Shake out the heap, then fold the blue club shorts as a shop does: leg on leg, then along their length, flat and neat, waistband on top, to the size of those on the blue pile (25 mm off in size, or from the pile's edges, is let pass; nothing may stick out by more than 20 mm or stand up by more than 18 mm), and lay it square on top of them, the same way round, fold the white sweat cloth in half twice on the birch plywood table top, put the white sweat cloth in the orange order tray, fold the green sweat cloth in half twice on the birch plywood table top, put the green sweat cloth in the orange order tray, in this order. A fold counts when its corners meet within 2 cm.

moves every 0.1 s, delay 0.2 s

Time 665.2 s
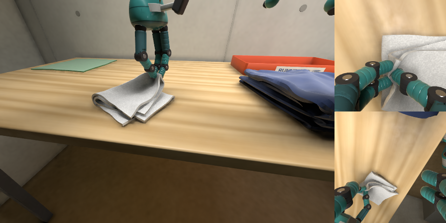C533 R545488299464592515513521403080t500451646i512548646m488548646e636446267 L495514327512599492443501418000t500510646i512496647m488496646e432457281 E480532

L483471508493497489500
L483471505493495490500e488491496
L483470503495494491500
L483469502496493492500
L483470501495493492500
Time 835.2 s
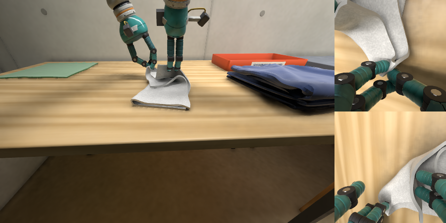C532 R504521361495587550509550414065t500458646i512541646m488540647e576468303 L484529370538592505407538502000t500504645i512492647m488507642e427479302 E500532

R506496507499502500500
R510494512498503500500
R513495515498504500500
R514497517498505500500
R513500518498504500500
R512503518498503500500
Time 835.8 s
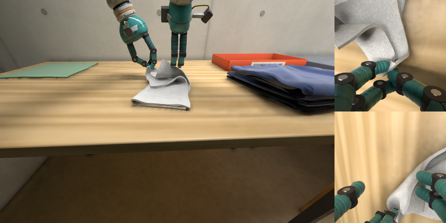C532 R510519367498588547503547412065t500458646i512541646m488540647e576466303 L485529370538592505407538502000t500504645i512492647m488507642e427479302 E500532

R512504518498502500500
R511503519498501500500
R510501520499501500500
R509498520
R507497520
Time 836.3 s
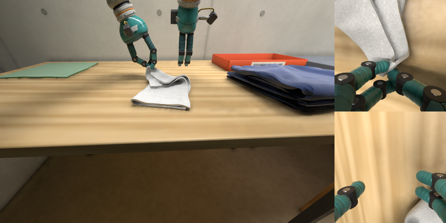C532 R516521377500590544501544410065t500458646i512541646m488540647e573467303 L484529370538592505407538502000t500504645i512492647m488507642e427479302 E500532

R505497517
R503497511
R501498505
hold
hold
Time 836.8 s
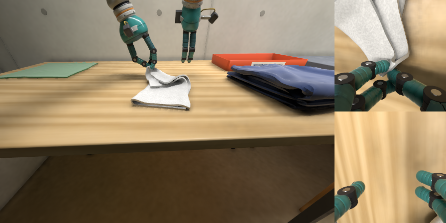C532 R519519385500590544500544410065t500458646i512541646m488540647e569467304 L484529370538592505407538502000t500504645i512492647m488507642e427479302 E500532

R502498492501498500500
R503495481502495501500
R504494470504492501500
R503495462504490500500e541494489
R502497458504489500500e538494488
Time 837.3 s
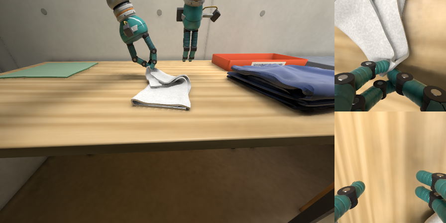C532 R519518380497589546504546411065t500458646i512541646m488540647e579466302 L485529370538592505407538502000t500504645i512492647m488507642e427479302 E500532

R501500458504488501500e536497486
R499503459505487502500
R496505460505486502500
R492511460505486502500
R489513462505486502500
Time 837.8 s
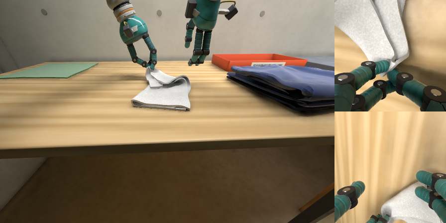C532 R521514357485584553522555419065t500458646i512541646m488540647e599462294 L486525370538592505407538503000t500504645i512492647m488507642e428476302 E500532

R490513469504489502500
R493510478503492502500
R496506489
R499503497500498500500
hold
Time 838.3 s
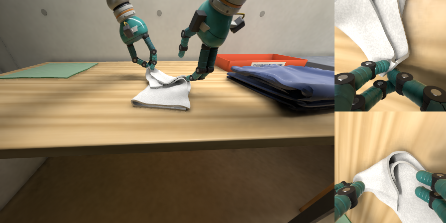C532 R516519341471579555535562430065t500458646i512541646m488540647e605467290 L486525370538592505407538503000t500504645i512492647m488507642e428476302 E500532

R500500500
hold
R498502502
R496505504
R493507507e490501506
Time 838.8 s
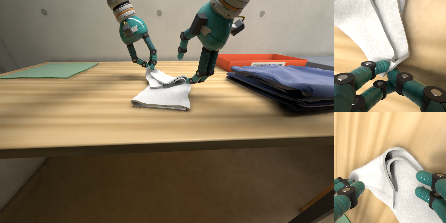C532 R516520341471579555536562430065t500458646i512541646m488540647e605467291 L486525370538592505407538503000t500504645i512492647m488507642e428476302 E500532

R491508510
R490506511
R492505511
R493503513
R493502514
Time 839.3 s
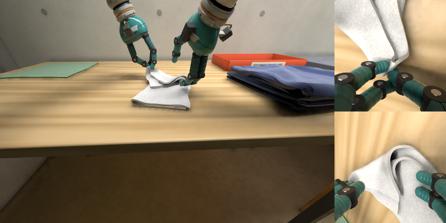C532 R510527346471579554537562430065t500458646i512541646m488540647e598472294 L484529370538592505407538502000t500504645i512492647m488507642e427479302 E500532

R494501512
R496500509
hold
hold
hold
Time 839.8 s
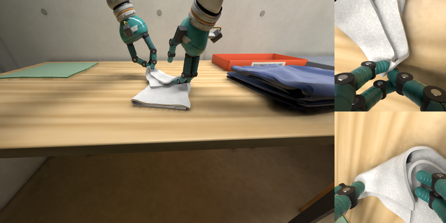C532 R507528352471579554537562430065t500458646i512541646m488540647e595473296 L485529370538592505407538502000t500504645i512492647m488507642e427480302 E500532

R500501501500501499500
R500503502
R500505502
R500505502
R500504503
R500503504
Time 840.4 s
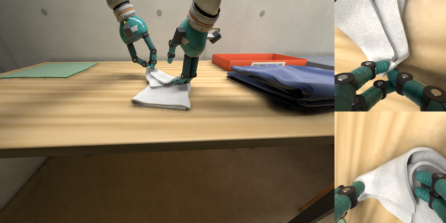C532 R507529352472579554537561430065t500458646i512541646m488540647e594474296 L485529370538592505407538502000t500504645i512492647m488507642e427480302 E500532

R500501505
R499500505
R498500506500500499500
R498500506
R498500507499501500500
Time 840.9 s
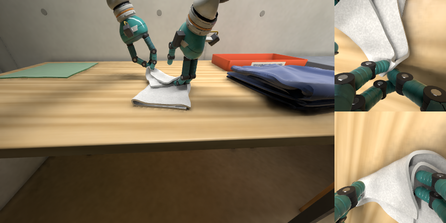C532 R507530355472579554537561430065t500458646i512541646m488540647e592475297 L485529370538592505407538502000t500504645i512492647m488507642e427480302 E500532

R497499507
R497499507
R498499507
R498500506
R498500504
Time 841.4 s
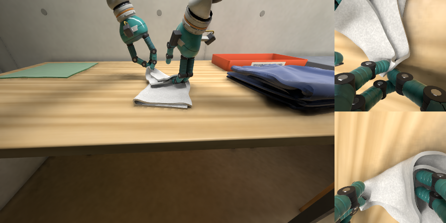C532 R506530359473580554536560429065t500458646i512541646m488540647e590475298 L484529370538592505407538502000t500504645i512492647m488507642e427480302 E500532

hold
hold
hold
R499499500500501499500
R498497501499501499500
R497495501
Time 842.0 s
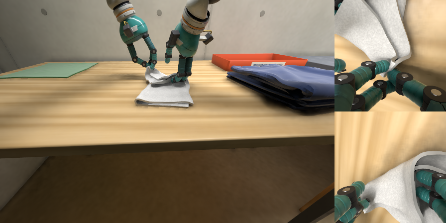C532 R505530360473580554536560429065t500458646i512541646m488540647e589475298 L484529370538592505407538502000t500504645i512492647m488507642e427480302 E500532

R496494502499500500500
R495494503499500499500
R494494503498501499500
R494495504498502499500
R495496505498502499500
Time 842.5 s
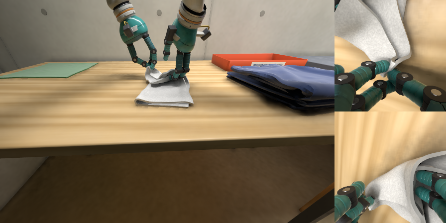C532 R503527361475581552537558427065t500458646i512541646m488540647e585473300 L484529370538592505407538502000t500504645i512492647m488507642e427480302 E500532

R496497504
R497497504499501500500
hold
R499500500500501500500
R500500500
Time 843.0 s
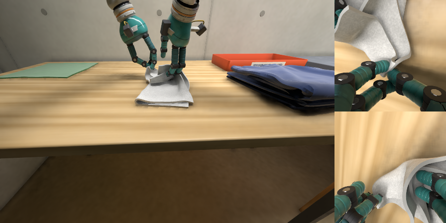C532 R501525363477583551535556425065t500458646i512541646m488540647e582472301 L485529370538592505407538502000t500504645i512492647m488507642e427480302 E500532

hold
hold
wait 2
R501503497t500505500i500495500m500495500e501497500
R502506495
R502507494t500505500i500495501m500495500
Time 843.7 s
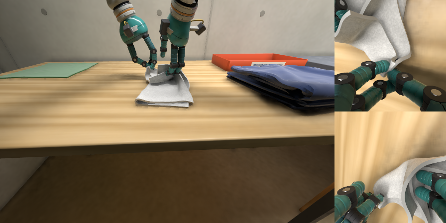C532 R501525363477583551534556425065t500458646i512541646m488540647e582471301 L484529370538592505407538502000t500504645i512492647m488507642e427480302 E500532

R502508494t500505500i500495501m500495500
R503507495t500505500i500495500m500495500
R503506495t500505500i500495500m500495500
R501504496t500505500i500494500m500494500
Rt500506500i500495500m500494500
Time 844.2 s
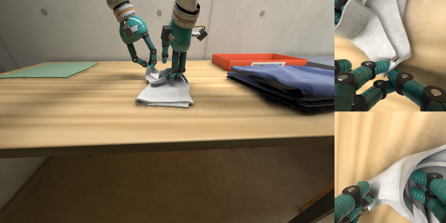C532 R502529360477583551534556425049t500466646i512533647m488533647e584473300 L484529370538592505407538502000t500504645i512492647m488507642e427480302 E500532

R500500500t500506500i500494500m500494500
Rt500506500i500494500m500494500
Rt500506500i500494500m500494500
Rt500506500i500494500m500494500
Rt500506500i500494500m500494500
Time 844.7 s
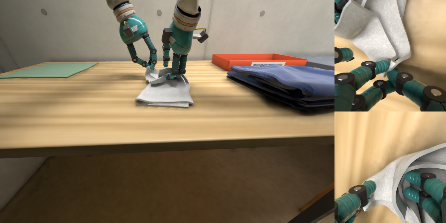C532 R502530359477583551534556425032t500475646i512525647m488524647e584473300 L484529370538592505407538502000t500504645i512492647m488507642e427480302 E500532

Rt500506500i500494500m500494500
Rt500506500i500494500m500494500
Rt500506500i500494500m500494500
Rt500506500i500494500m500494500
Rt500506500i500494500m500494500
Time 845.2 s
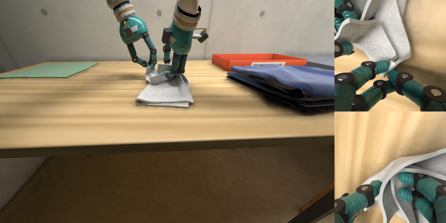C532 R502530359477583551534556425013t500485646i512516647m488515647e584473300 L484529370538592505407538502000t500504645i512492647m488507642e427480302 E500532

Rt500506500i500494500m500494500
Rt500506499i500494499m500494499
Rt500506499i500493499m500493499
Rt500506499i500493499m500493499
Rt500502499i500493499m500493499
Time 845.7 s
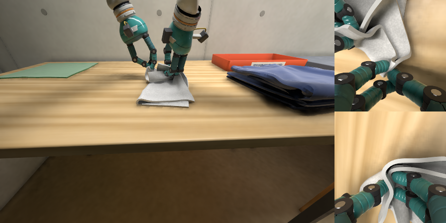C532 R502530359477583551534556425000t500491646i512509648m488508648e584473300 L484529370538592505407538502000t500504645i512492647m488507642e427480302 E500532

Ri500492499m500492499
Rt500507497i500494497m500493497
R501500501499503500500t500520490i500486492m500485492
R501499502497506499500t500531482i500478487m500478487 L500500501499499500500
R501498503495510499500t500534478i500475485m500474484 L500500502499498500500
R502498503494513499500 L501500502499498500500
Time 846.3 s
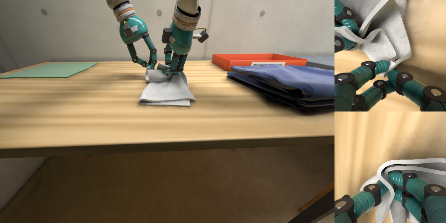C532 R503530360480584550531554422000t500492646i512506647m488505647e583473301 L484529370538593505407538501000t500504645i512492647m488507642e427479302 E500532

R502498504493515499500m500475485 L500501503499498500500
R503497504492516499500 L500500503499498500500
R503497504492516499500 L500500503499498500500
R502498505493517499500 L501500502499498500500
R503499505493517499500 L501501502499498500500
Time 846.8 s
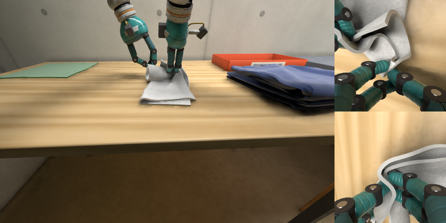C532 R504529361494591542509542410000t500493646i512505647m488505647e574471303 L485529372538593504407538497000t500504645i512492647m488507642e430479302 E500532

R503499505492517499500 L500501503500497500500
R503499504492516500500 L500500503500497500500
R502499504493516501500 L500500502499498500500
R503500504493516503500 L501500502499498500500
R503500504492516504500 L501501502499498500500
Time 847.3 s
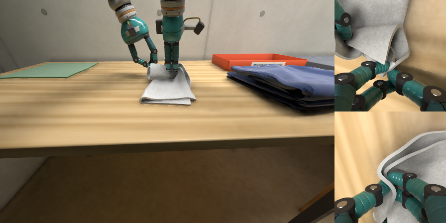C532 R506528364506596527477528407000t500493646i512505647m488505647e564470304 L485529373537593505408538492000t500504645i512492647m488507642e431478303 E500532

R504500504492516504500 L500502502499497500500
R504500504493516503500 L500501502499497500500
R504501504493517503500 L500501502499498500500
R503500504493517504500 L500501502499498500500
R503501504493516504500i500476486 L500501502499498500500
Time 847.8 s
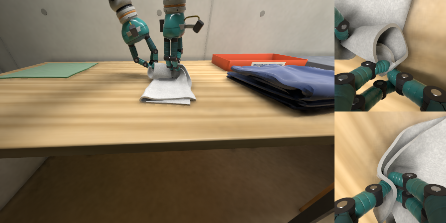C532 R508529365505599513450513414000t500493645i512505647m488505647e557471304 L485530374537593505408538487000t500504645i512492647m488507642e434478303 E500532

R503501504493516504500 L500500502499497500500
R503501503493516505500 L500501502
R503501503494516506500 L501501502499498500500
R504502503495516507500 L501501502499498500500
R504502503496516507500 L500500502499497500500
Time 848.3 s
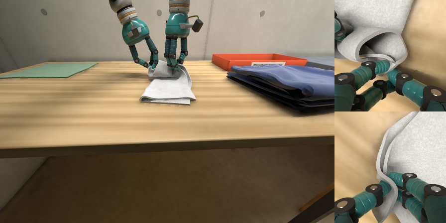C532 R510529367496600498424496435000t500494645i512505647m488505647e550471304 L485531375537593504409537482000t500504645i512492647m488507642e436478303 E500532

R504502503496516508500 L499501502
R503502502496516508500t500530480 L500502502499498500500
R503503502496516508500 L501502502499497500500
R503503502496516508500
R503503502496515507500 L500501501500498500500
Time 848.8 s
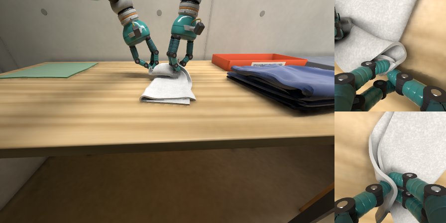C532 R511530368482598494411481458000t500494645i512505647m488505647e554473304 L485531376537593504410537478000t500504645i512492647m488507642e438477303 E500532

R502503501496513506500 L499502501499498500500
R502502501497510505500 L499501501499498500500
R502502500498507504500 L500500501
R501501500
R500500500500501500500
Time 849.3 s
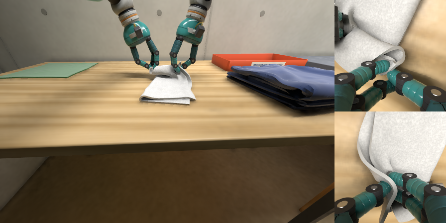C532 R512531368470595493407469479000t500494645i512505647m488505647e559476304 L485532377537593505411537475000t500504645i512492647m488507642e439477303 E500532

hold
hold
hold
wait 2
R500500499 L500500498 B501500500
R500500496 L500500496 B503500500
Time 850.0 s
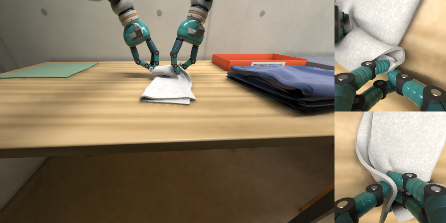C532 R511531368470595494407469480000t500494645i512505647m488505647e559476304 L485532377537593505411537475000t500504645i512492647m488507642e439477303 E500532

R500500494 L499501494 B506500500
R500501492 L500501493 B509500500
R501501490 L500500491e483502498 B511500500
R500500489 L500500488 B512500500
R500500487 L499500486 B513500500
